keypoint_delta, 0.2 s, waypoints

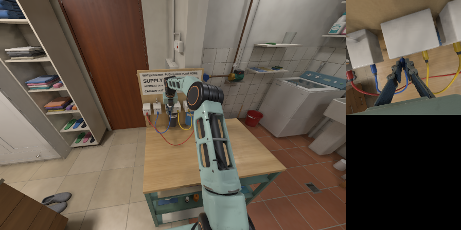R -25 503 747, -4 95 30, 99 0 14, 13. Base. Head -9 35. Camera 743, 0 58 82, 100 0 0

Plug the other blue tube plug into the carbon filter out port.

R499500507511500505485500501 E500500
